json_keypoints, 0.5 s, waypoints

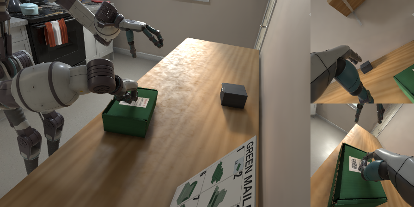R 736 -121 935, 3 19 -98, 17 97 19, 0, tips 44 95 117, 40 135 150, 7 50 80. L 681 164 1083, 50 6 -86, -86 -11 -50, 119, tips 21 13 152, 30 -128 154, 6 -130 155. Base. Camera 1087 -781 1416, -29 80 -52, 92 38 7
{"right": {"points": [732.2, -144.1, 1053.2, 734.4, -131.1, 933.5, 737.9, -111.8, 937.3], "thumb": [44.2, 95.4, 117.2], "index": [39.8, 135.1, 149.8], "middle": [7.4, 50.1, 79.9]}, "left": {"points": [621.6, 156.8, 1186.5, 621.8, 156.1, 1047.9, 741.1, 171.1, 1117.6], "thumb": [21.0, 13.4, 151.8], "index": [29.8, -127.6, 154.3], "middle": [5.5, -130.2, 154.5]}, "base": [0.0, 0.0, 0.000]}

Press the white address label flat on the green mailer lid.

{"right": {"points": [732.9, -144.4, 1038.5, 735.6, -131.8, 918.8, 739.1, -112.4, 922.6], "thumb": [44.2, 95.3, 117.2], "index": [39.7, 135.5, 149.7], "middle": [8.1, 49.3, 79.9]}, "left": {"points": [621.1, 156.7, 1186.7, 621.3, 155.9, 1048.0, 740.6, 170.8, 1117.8], "thumb": [21.2, 13.5, 151.8], "index": [29.8, -129.8, 154.0], "middle": [5.6, -130.4, 154.5]}}
